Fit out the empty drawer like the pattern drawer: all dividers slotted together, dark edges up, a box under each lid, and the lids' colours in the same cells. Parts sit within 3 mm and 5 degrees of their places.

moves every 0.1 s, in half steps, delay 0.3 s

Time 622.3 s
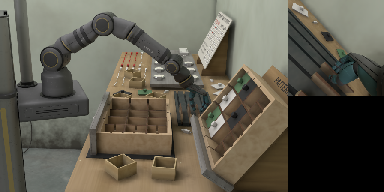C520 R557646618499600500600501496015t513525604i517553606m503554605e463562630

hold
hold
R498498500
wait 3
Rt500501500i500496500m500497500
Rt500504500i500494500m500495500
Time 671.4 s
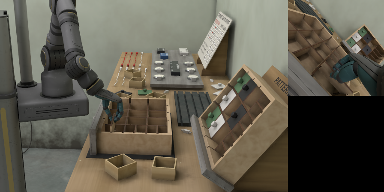C520 R475633557505600499600495500000t512532604i517544605m504544605e425541614

R500514502
R502512502
R502510500
R502506500
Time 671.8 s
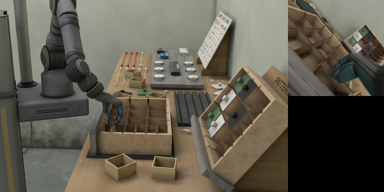C520 R475636557505600498600495500000t512532604i517544605m504544605e426542612

Rt504536477
hold
hold
hold
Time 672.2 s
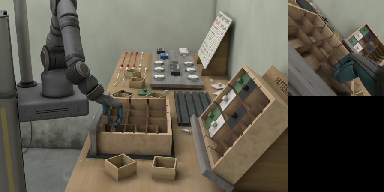C520 R475638557505600499600495500000t512532604i517544605m504544605e426542611

hold
hold
R500504502
R500506502
R500508502
R502506500
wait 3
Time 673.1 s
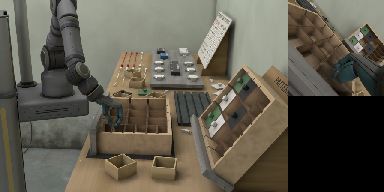C520 R475639557505600498600495500000t512532604i517544605m504544605e426543611

hold
hold
R504502501
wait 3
R502504502
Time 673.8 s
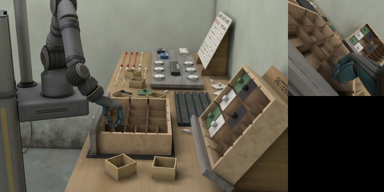C520 R475639557505600498600495500000t512532604i517544605m504544605e426543611

hold
R502506502
R502500502
hold
hold
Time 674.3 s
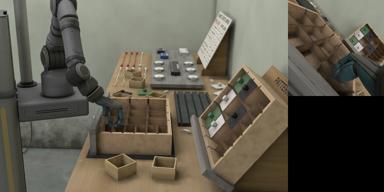C520 R475639557505600498600495500000t512532604i517544605m504544605e427543611

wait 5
R502498502
hold
R502496502
hold
hold
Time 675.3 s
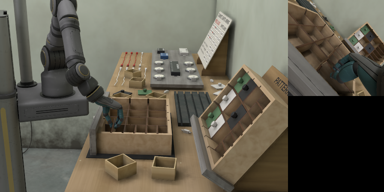C520 R475639557505600499600495500000t512532604i517544605m504544605e427543611

hold
hold
hold
hold
hold
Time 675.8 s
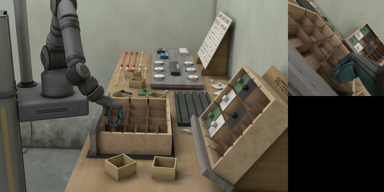C520 R475639557505600498600495500000t512532604i517544605m504544605e426543611

R502500502
hold
R502502502
Rt505536478m501483489
hold
R502502502
hold
R502502500
R502502500
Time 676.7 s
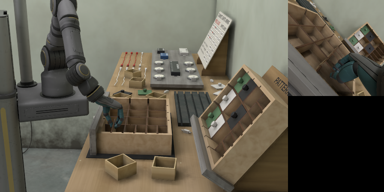C520 R475639557505600498600495500000t512532604i517544605m504544605e427543611

hold
R502502502
R502502502
R502504502
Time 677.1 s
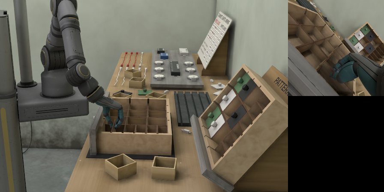C520 R475639557505600498600495500000t512532604i517544605m504544605e427543611

R502504500
R502504500
hold
hold
hold
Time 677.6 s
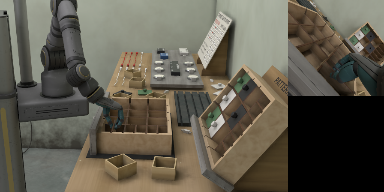C520 R475640557505600498600495500000t512532604i517544605m504544605e427543610

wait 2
R502500502
R502504502
R502508502
R500510502
R500510502
R500510502
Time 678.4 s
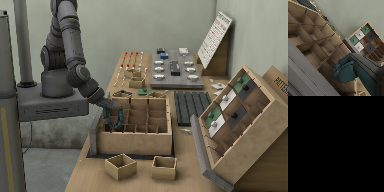C520 R475641557505600498600495500000t512532604i517544605m504544605e427543610

R500510502
R502508500
R502506500
R502504500
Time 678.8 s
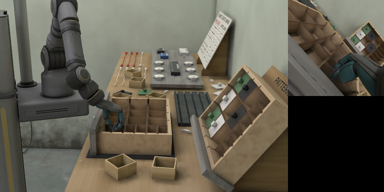C520 R475642557505600498600495500000t512532604i517544605m504544605e427544609

R500504500
R500504502
hold
hold
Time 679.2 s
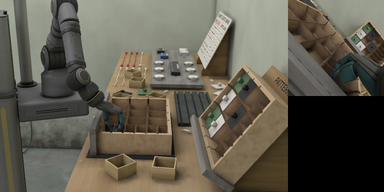C520 R475644557505600498600495500000t512532604i517544605m504544605e428544609

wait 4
Rt501520492i499487494m501491495
Rt501500500i500499500m500499500
Rt500499500i500501500m500501500
Rt500499500i501502500m499502500
Rt500499499i500502499m499502499
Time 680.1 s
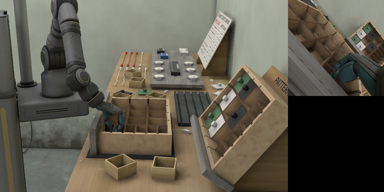C520 R475644557505600498600495500000t512532604i517544605m504544605e428545608

Rt500498500i500503500m500503500
Rt500496500i500506500m500506500
Rt500497500
Rt500499500i500503500
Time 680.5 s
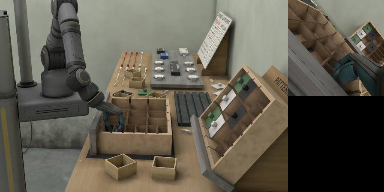C520 R475644558505600498600495500005t512529604i517547605m504546605e428545608

hold
R502500500498500502500
R502500500499500506500
R504498499500500508500
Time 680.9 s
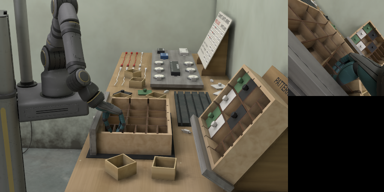C520 R475644558505600498600495500013t512526604i517552605m504552605e428545608

R504498501500500512500
R502486502500500510500
R502466502
R502446502
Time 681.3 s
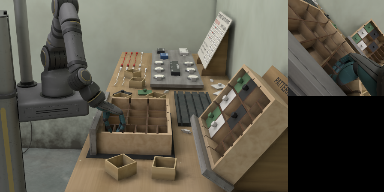C520 R475644557502600498600498500013t512527604i517552605m504552605e428545609

R500436500
R502432502
R500432500
R500444500
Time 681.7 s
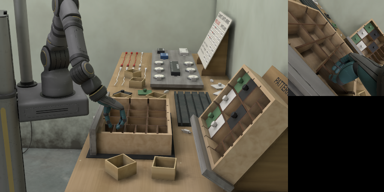C520 R475638557498600498600502500013t512527604i517552605m504552605e428543612

R500466502
hold
hold
hold
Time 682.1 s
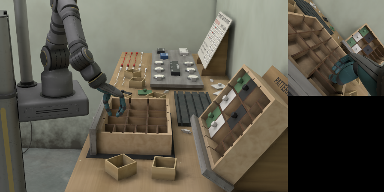C520 R475627557498600498600502500013t512527604i517552605m504552605e425540617

R504500487500502500500t500496500i500504500m500503500
R505500475t500491500i500509500m500509500
R508500458500504500500m500509500
R510500447
R512500435500504498500
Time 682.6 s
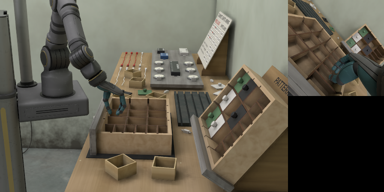C520 R475627557498600498600502500014t512526604i517553605m504553605e425539617

R513500428500504498500
R512500422500506498500t501499500
R511500421
R511502421500504498500i500501500
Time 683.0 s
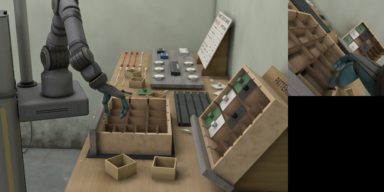C520 R477627549498600498600502499030t512518604i517561605m504561605e428543612

R511502421500506498500
R514502422500506498500
R514502422500506498500
R514510424
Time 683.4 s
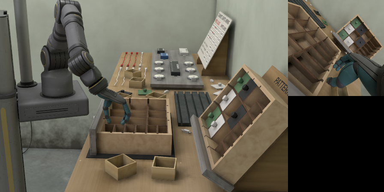C520 R479627535499600499600501496031t513517604i517561605m504562605e432550603

R513518426500504498500
R512532433
R513544439
R511556451
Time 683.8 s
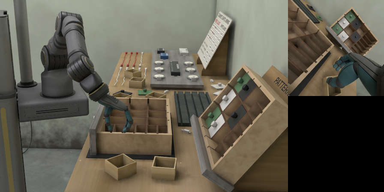C520 R481627521500600500600500493032t513517604i517562605m504562605e434560593

R511564461
R507566474
R505564485
R503554493
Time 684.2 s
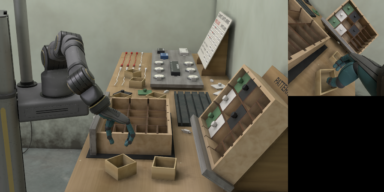C520 R483634511500600500600500492032t513517604i517562605m504562605e434577584

R502542498
R502526500
hold
R502504502
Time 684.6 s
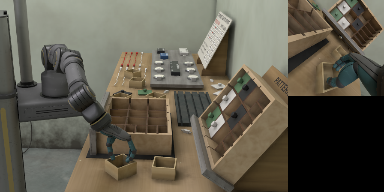C520 R484645507500600500600500492032t513517604i517562605m504562605e433590580

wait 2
Rt500504500i500496500m500495500
Ri500491500
R500504502t500504500i500496500
R500504502t500503500i500496500m500495500
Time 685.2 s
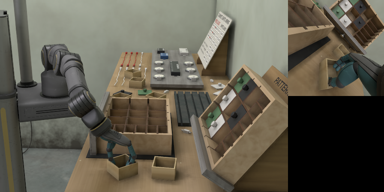C520 R484648507501600499600499492031t513517604i517562605m504561605e433591580

R500508502t500503500i500497500
R502510502t500503500
R502510502t500504500
Rt501514496i500492497m500495498
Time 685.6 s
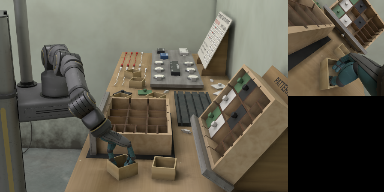C520 R484649507501600499600499492021t513522604i517556605m504556605e433592580

Rt499500500i501500500m500499500
Rt500507498i500496499m500497499
Rt501516494i499490497m500494498
Rt500501500i500500501m499500500
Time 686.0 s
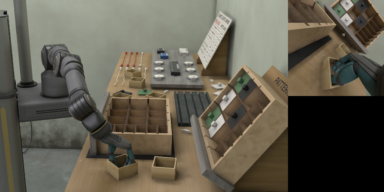C520 R484651507501600499600499492011t513527604i517551604m504552605e433593580

Rt499492503i501506502m500504502
Ri501507502m500505502
Rt500489502i500508501m500507501
Rt500491500i500508500m500507500
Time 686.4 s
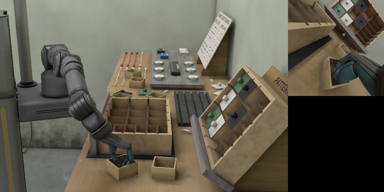C520 R484651507501600499600499492000t513537601i517546603m504547603e433593580

Rt500493500m500506500
hold
Rm500502500
Rt500496500m500502500
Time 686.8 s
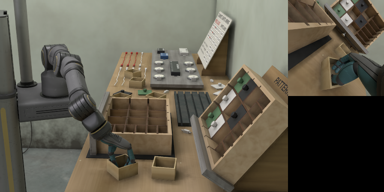C520 R484651507501600499600499492019t513524604i518556605m503556605e433593580

Rt500495500i500504500
Rt500494501i500504501m500503501
Rt500493501m499503500
Rt499492501i500505501
Rt499492501
Rt499491501i501504500
Rm500504501
Rt500490500i501505500
hold
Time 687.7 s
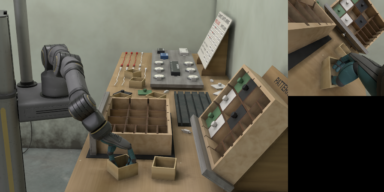C520 R484651507501600499600499492023t513522604i517557605m504558605e433593580

Ri501506501m499504501
Rt499488501i501507501
Rm499504501
R500498502t499487501i502507501
R500494502t499487501
R500488500t499486500
R500482500i502507500m499504500
R500474500t499486500
R500468502t498485501i502508500
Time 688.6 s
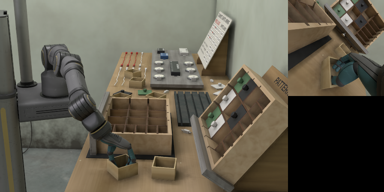C520 R484651507501600499600499492024t513522604i517558606m504559605e433592580

R500470502t498484501m498506501
Ri502510501
Rt498484500
Ri502511501
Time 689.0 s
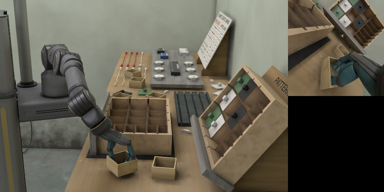C520 R484647507501600499600499492022t513522604i518557605m504558605e433591580

Ri502511500m498506501
Rm498507501
R503492504t498483500
R503480506i502513501
R504462509t498482500
R504448511i503514501
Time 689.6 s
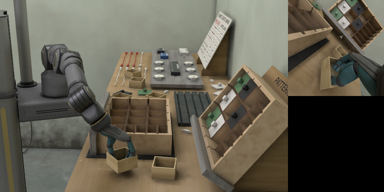C520 R483645507501600499600499492023t513521604i517557605m504559605e433590580

R505434515t498481499
R503424518
R506424529500496500500t498480499i503514500
R508430543500488500500t498478500
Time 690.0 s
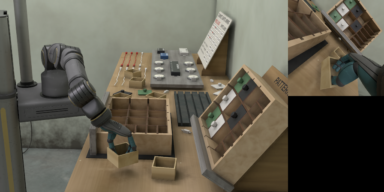C520 R484640508501600499600499492024t513522604i517557605m504559605e433585581

R511446561500480500500t498483501i502508501m499503500
R512466573500472502500t499500500i500497499m500498499
R514484583500466502500t501513496i500489497m500494498
R512494587500464502500t502519494i500487496m500493498
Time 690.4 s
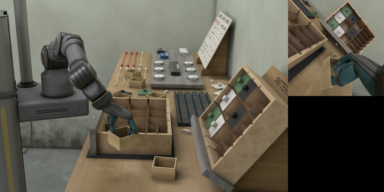C520 R485628512501600499600499494021t513524603i517557605m504559605e434574585

R512498587500464500500t501511497i500494499m500496499e509454539
R512498587500464500500t499487504i500511503m500505502
R514500587500462500500m500507502
R512500587502462502500
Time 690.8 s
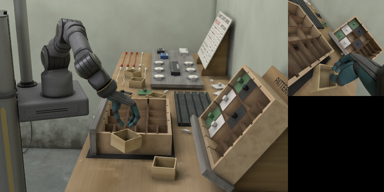C520 R487623525500600499599500512005t514533601i517548602m504554604e435563592

R512500587502464502500
R512500587502464502500
R514498587500464500500
R512500587500462500500
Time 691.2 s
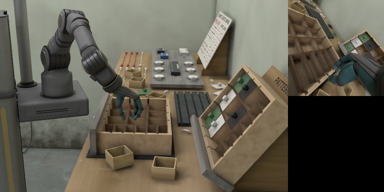C520 R489624540501600499594500533023t513522605i517558605m504559605e436556598

R512498585500464500500
R512500587500464502500
R514504585500464502500
R514512583500464500500
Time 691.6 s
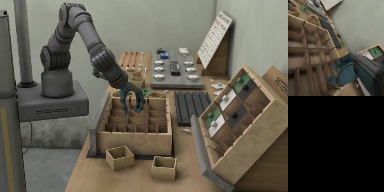C520 R491623554501600499585500553026t513520605i517559605m504559605e436551604

R511528567502470500500
R505544548502480500500
R503552526
R502550512500496500500
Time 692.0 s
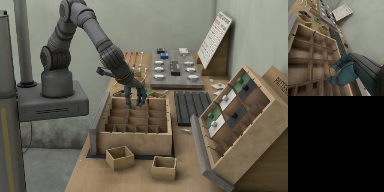C520 R493624569501600499572500570026t513520605i517559605m504559605e436548609

R501536504
R500520500
hold
hold
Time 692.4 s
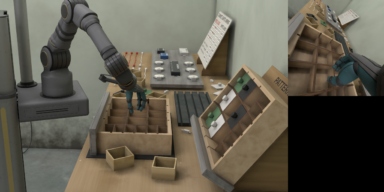C520 R494632575501600500565500576026t513520605i517559605m504559605e437549609

hold
hold
R503492493500506502500t500504500i500499500m500499500
R503484485500514500500t500511498i500494499m500497499
R501474473500524500500t500502500i500497500m500498500
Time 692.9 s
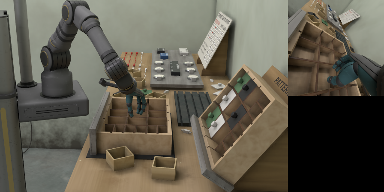C520 R493635575501600499565500576026t513520605i517559605m504559605e438549608

R500468465500532500500t500506498i500496499m500498499
R500468459500538500500t500496500i500501500m500498500
R502470455500542500500
R499480451500546500500t500496501
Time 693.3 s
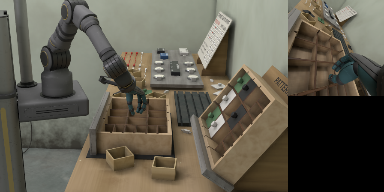C520 R494632572501600499572500570017t513526604i517555605m504557605e437549608

R497490450500546500500
R495496450500546500500
R495500450500546500500
R494500448500546500500
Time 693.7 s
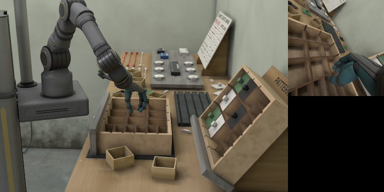C520 R493627564501600500587500550020t513523604i517556605m504555605e435547609

R495500450500546500500
R494500448498546500500
R495500450498546500500
R495500450498546500500
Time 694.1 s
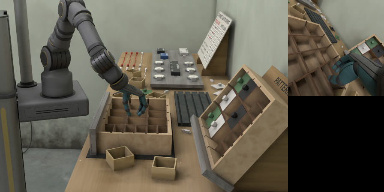C520 R492627556500600500597500524020t513523605i517556605m504555605e434547609

R493500450500546500500
R493502450500546500500
R493502450500546500500
R495502450498546500500
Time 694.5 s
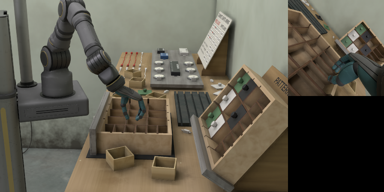C520 R491628547500600499600500497020t513523605i517556605m504555605e434547609

R495500450498546500500
R493498450498546500500
R495498452498546498500
R495500450498546498500
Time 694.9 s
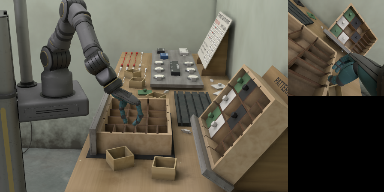C520 R490628538500600500595500470020t513523605i517556605m504555605e435548608

R495502450498546500500
R493504450500544500500
R495506450500544500500
R495516450500546500500
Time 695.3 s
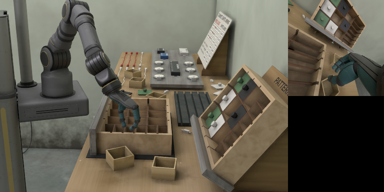C520 R489628529500600499584499445020t513523605i517556605m504555605e438549608

R497528452498546500500
R497544454498544500500
R498552456498538500500
R497552464498532500500
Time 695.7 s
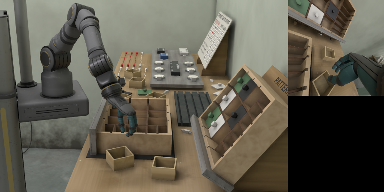C520 R487630521500600500566500425020t513523605i517556605m504555605e443553607

R499544472498524500500
R499526484498516500500
R500512492
hold
